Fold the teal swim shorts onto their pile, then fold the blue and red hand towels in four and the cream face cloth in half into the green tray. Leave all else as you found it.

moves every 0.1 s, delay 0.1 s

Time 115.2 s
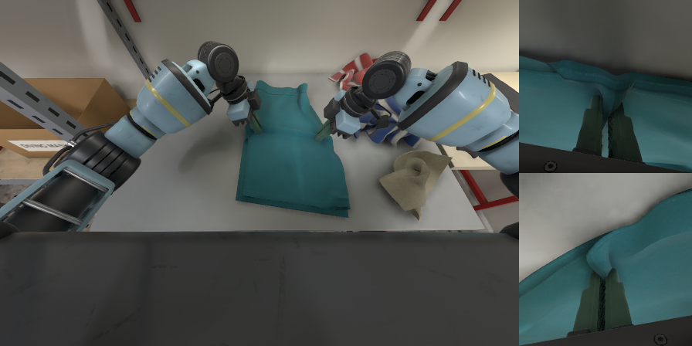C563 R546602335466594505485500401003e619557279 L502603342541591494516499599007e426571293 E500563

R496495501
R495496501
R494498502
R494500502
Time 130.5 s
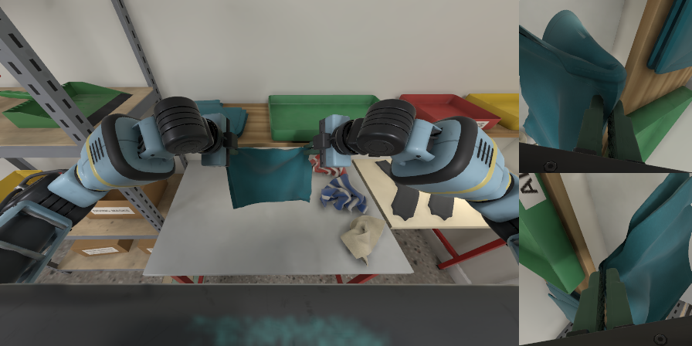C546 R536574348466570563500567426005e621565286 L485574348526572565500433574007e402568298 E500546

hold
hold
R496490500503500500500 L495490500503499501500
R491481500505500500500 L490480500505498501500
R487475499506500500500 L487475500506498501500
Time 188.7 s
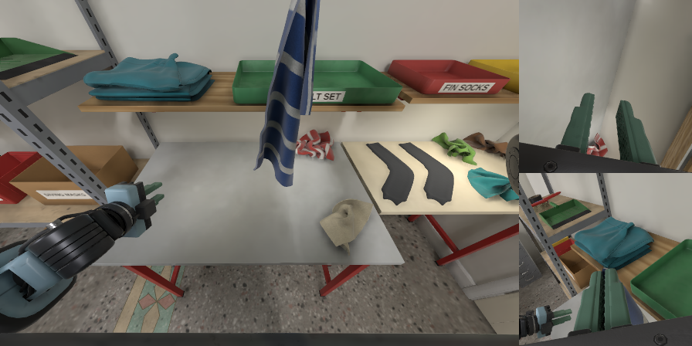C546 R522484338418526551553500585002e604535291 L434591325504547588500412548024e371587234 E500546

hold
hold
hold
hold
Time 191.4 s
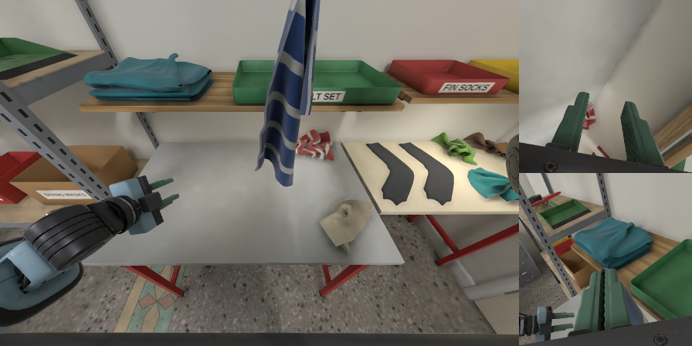C546 R522484338418526551553500585002e604535291 L445588324523550583472421555037e375592236 E500546

L519494497496501484503
L520494497496501484500
L520494497496501483503
L519494497496501483500
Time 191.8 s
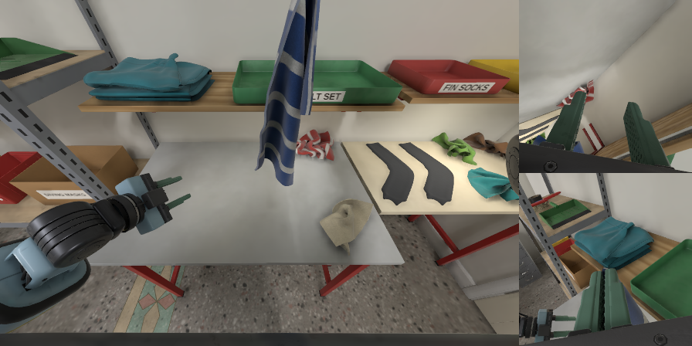C546 R522484338418526551553500585002e604535291 L454585323536548580455434560043e380596238 E500546

L520495497496501483504
L520495497496501483500
L520495498496501483503
L519495498496501483500
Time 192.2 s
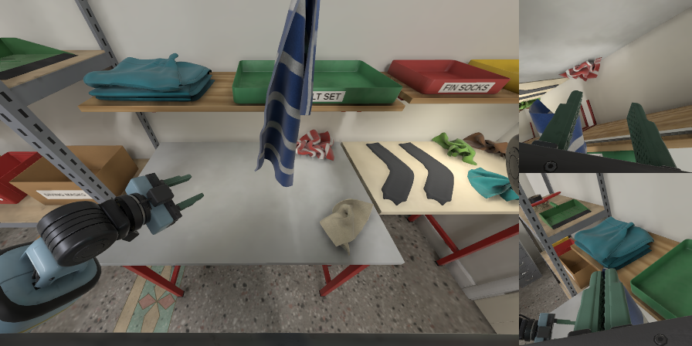C546 R522484338418526551553500585002e604535291 L462583321549542576441451565050e385602238 E500546

L519495497496501483503
L519495497496501484500
L518495498496501485500
L517496498496501485500
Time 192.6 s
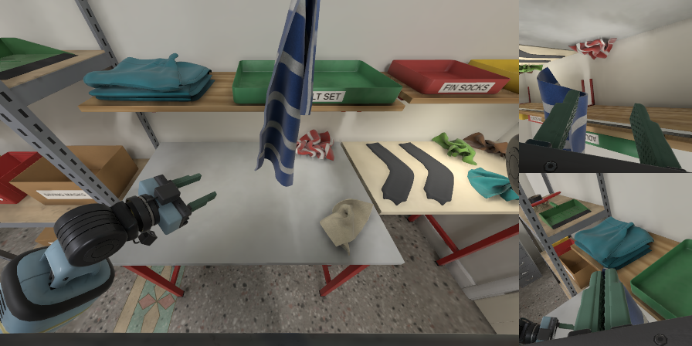C546 R522484338418526551553500585002e604535291 L470581321560533573433471568053e392607237 E500546

L516496498497501486505
L515496498497501487500
L514496498497501488500e518511495
L514496498497501489500
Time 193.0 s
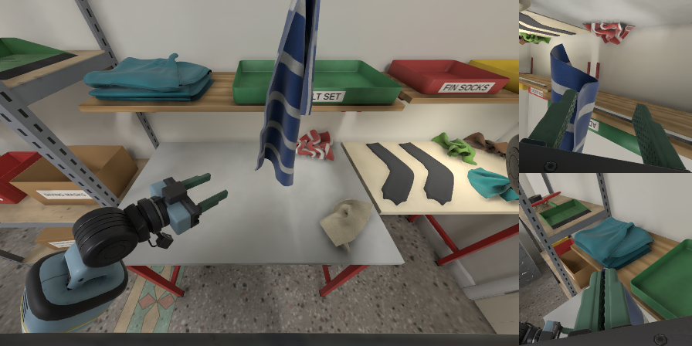C546 R522484338418526551553500585002e604535291 L477579320567524571429490570058e399612235 E500546

L512497498498501490500
L507499499499500494500
L502500500499500498505
hold
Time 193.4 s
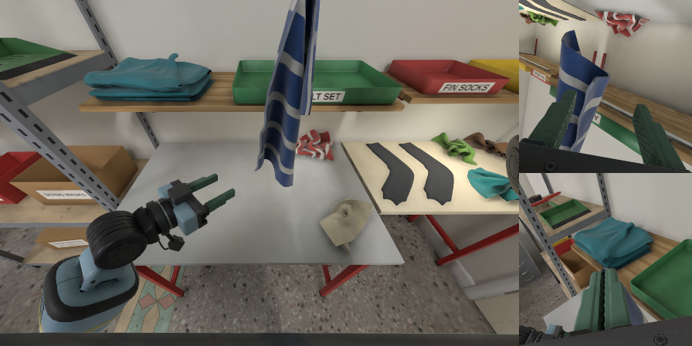C546 R522484338418526551553500585002e604535291 L481578319570518570429500571061e405616233 E500546

L500500500500500500497
hold
L500500500
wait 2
L507497503500499500495
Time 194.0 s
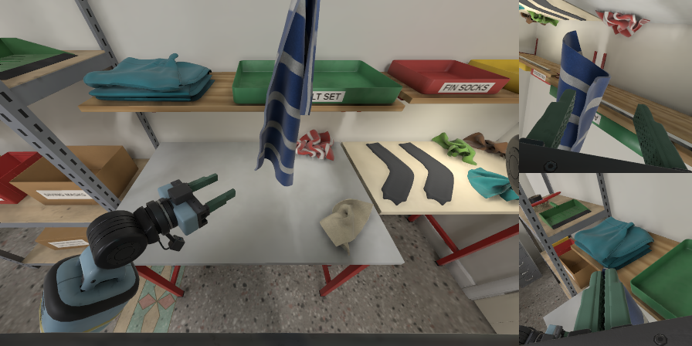C546 R522484338418526551553500585002e604535291 L481578319570518569429500571060e405616233 E500546

L514495505500497500490
L518494507500496500500
L519495509500496500493
L520496512500495500500
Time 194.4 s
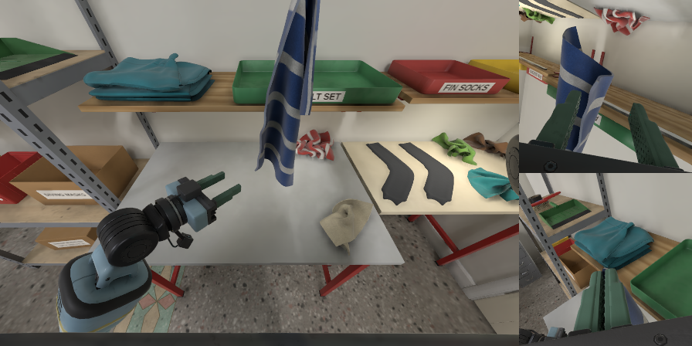C546 R522484338418526551553500585002e604535291 L486576321567517572427500568050e413618237 E500546

L520497513500495500497
L519498514500496500500
L518499515500497500500
L516501515500498500500
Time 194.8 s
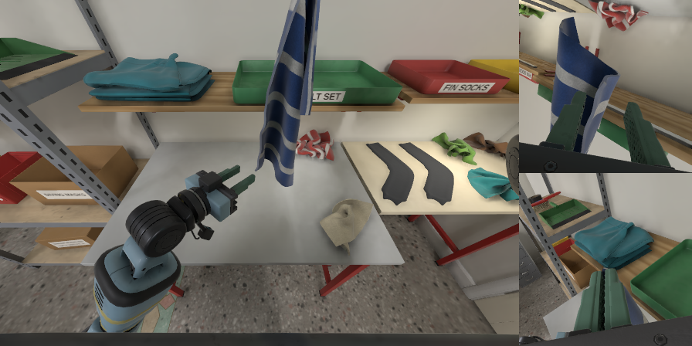C546 R522484338418526551553500585002e604535291 L495575327562517576422500563040e426620243 E500546

L515502516
L513503515
L510502513
L505502508
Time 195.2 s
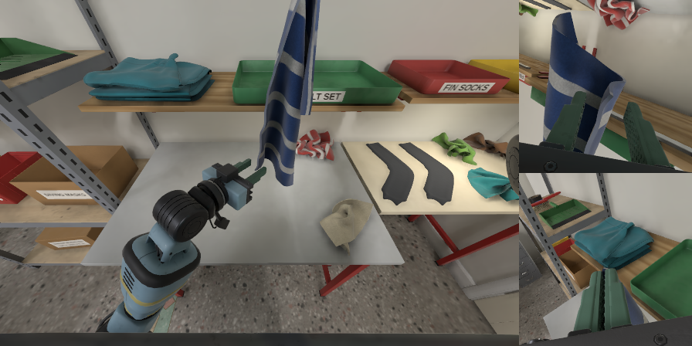C546 R522484338418526551553500585002e604535291 L501575334561517577421500562040e433619247 E500546

hold
hold
hold
L500500500500500500486
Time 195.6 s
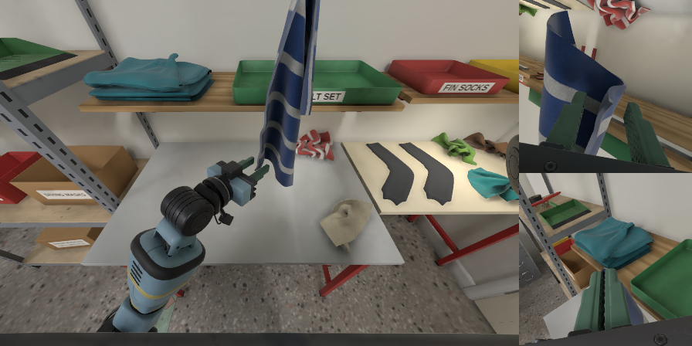C546 R522484338418526551553500585002e604535291 L503576336561517577421500562040e434619249 E500546

hold
hold
hold
L500500500500500500487
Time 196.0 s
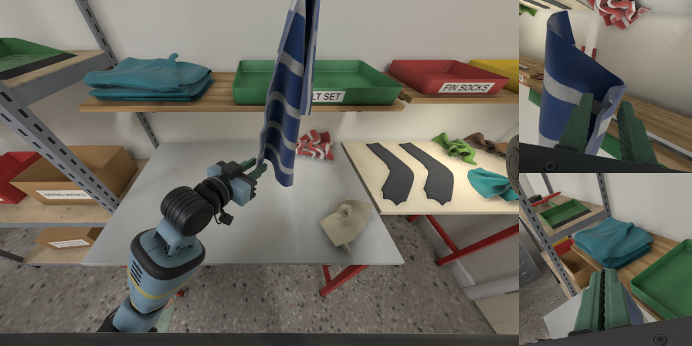C546 R522484338418526551553500585002e604535291 L503576336561517577421500562026e434619249 E500546

hold
hold
hold
L500500500500500500487
hold
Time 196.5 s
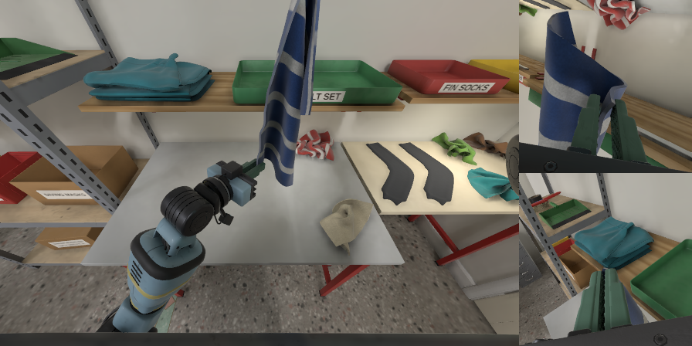C546 R522484338418526551553500585002e604535291 L503576336561517577421500562013e434619249 E500546

hold
hold
hold
hold
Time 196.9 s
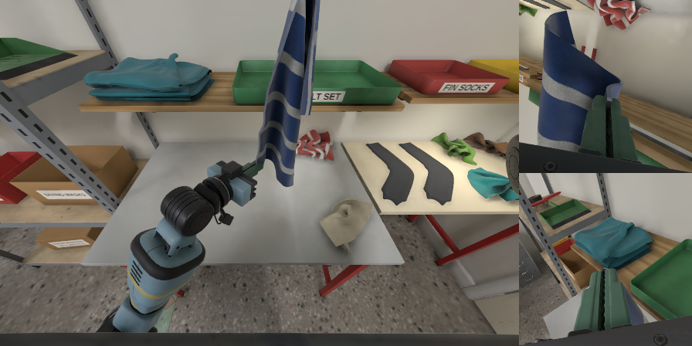C546 R522484338418526551553500585002e604535291 L503576336561517577421500562003e434619249 E500546

hold
R501503500496500501500 L494500499500501503500
R501506499492500501500 L489499499500501505500
R501508498491501501500 L486499499500502506500
R501508498490501501500 L486500499500502506500
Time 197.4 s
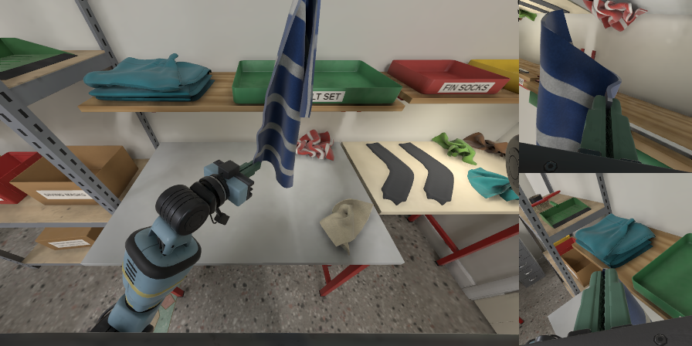C546 R523485338418528550553506584002e604535291 L500576336561520577422497562003e431618250 E500546

R502509498489501502500 L485500498500502506500
R502509498489501502500 L485499498500502506500
R502509497488501502500 L484499498500502507500
R502510497488501501500 L484499499500502507500
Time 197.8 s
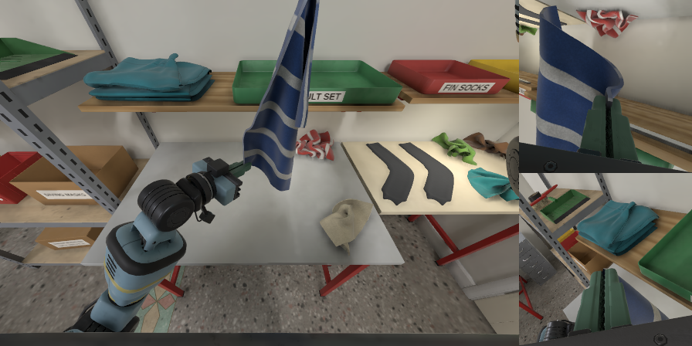C546 R523489337418533547554520581002e604536291 L494576335561525575424491565003e423615252 E500546

R502511497488501501500 L483499498500503508500
R502512498487501502500 L482499497500503508500e482492505
R502512497486501502500 L482499498500503508500e483491505
R502512497486501502500 L482499498499503508500
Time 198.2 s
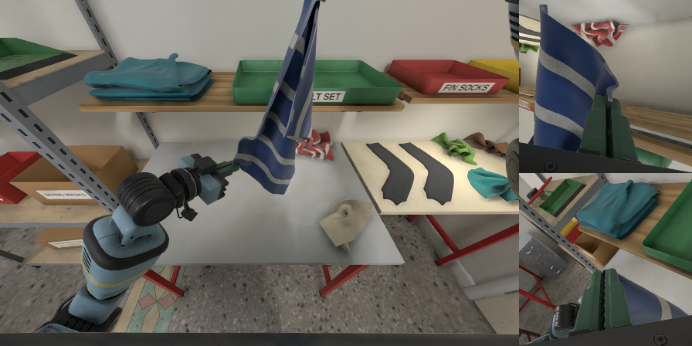C546 R524494336418540541555536575002e605537291 L486575334561532573428482567003e414612255 E500546

R501513496486501502500 L481498497500502508500
R501514496485501502500 L481498497500502508500
R502514496485501502500 L481498497500503509500
R502514496485502502500 L481498497500503509500
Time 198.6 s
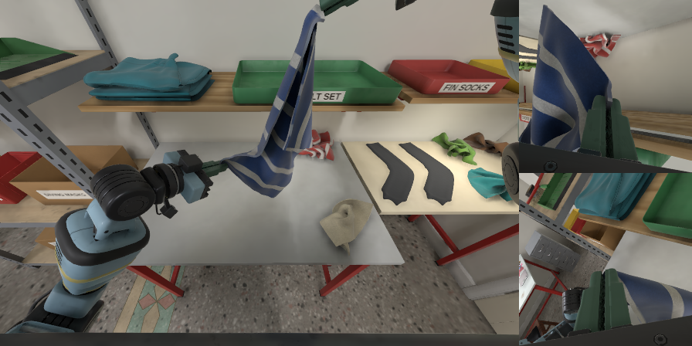C546 R525500334417545533555553565002e605539291 L478575333559540571433474570003e406607256 E500546

R502515496485502502500 L481497497500503509500
R501515496485501502500 L480497497499503509500
R501515496484501503500 L479496496499503509500
R501516495484501502500 L479495496500503510500
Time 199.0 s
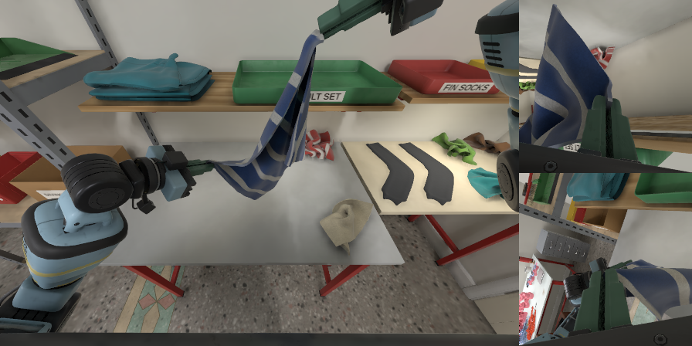C546 R525506332416549524554568550002e605542291 L470574331556548568440466573003e397601258 E500546

R502517494484502502500e505508497 L479494496500503510500
R502518494484502502500e506509496 L479493496500503509500
R501518494484501502500e504511497 L479492495500503509500
R501518494484501502500e503512497 L479491496500504510500
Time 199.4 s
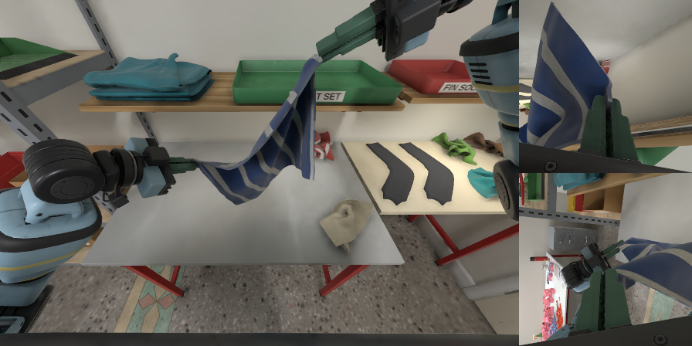C546 R526514330415551514552579531002e607546289 L460571329551556566449458575003e389594258 E500546

R501518494484501502500e504513496 L480492496499504510500
R501517494484501503500 L481491496499503509500
R501518495484501502500 L482492495500503509500
R500518495484502502500 L483491496500503509500
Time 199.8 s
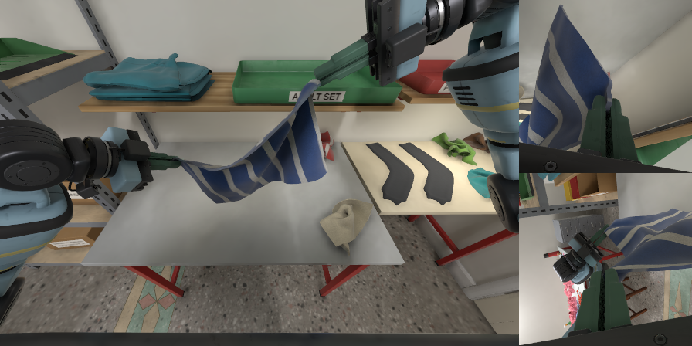C546 R526522327413550503550586510002e609551288 L452567327546563563459452578003e382586259 E500546

R500518495485502502500 L484492496500503509500
R500518495485501502500 L486492496500503509500
R500518495485501502500 L487493496500503509500
R499518496485501502500 L487493496499503509500
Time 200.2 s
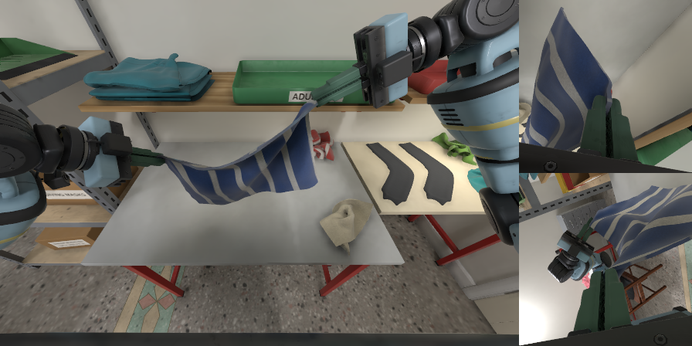C546 R526529325412546493547588489002e610557286 L445564326540569561469447579003e378580259 E500546

R499517496486501502500 L488493496499502508500
R498517496486501502500 L489493496500502508500
R498517496486502502500 L490493497500503508500
R498517496487502502500e504511494 L490493497500503508500
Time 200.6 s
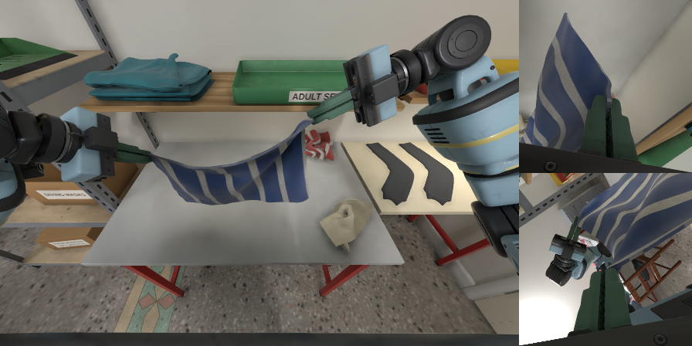C546 R526537324410541485544584469002e610564284 L439561324533574559479445581003e375574260 E500546

R498517497488501502500e504510494 L491493497500503507500
R497516497488501502500 L492493497500502507500e495486501
R497515497488501502500 L492493497500502507500e493483499
R497515497489501501500 L492494497499502507500e493484499
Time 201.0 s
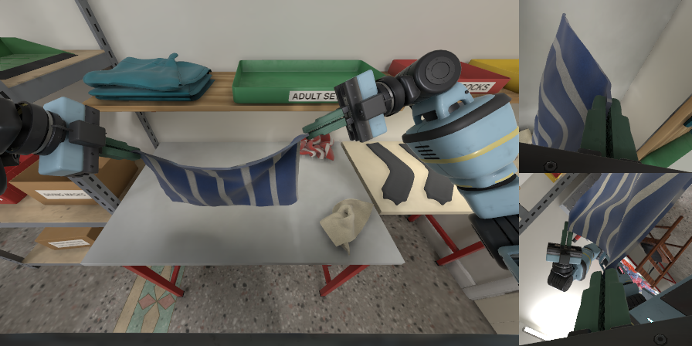C546 R525544322409535480541578453002e611568282 L435558322526577558488443581003e373569261 E500546

R497515497489501501500 L493495497499502506500e494486499
R497514497489501501500 L494494498500502506500e495486499
R497513498490501501500 L495494498500503506500e495487499
R498511498492501502500 L496495498500502505500e496488499
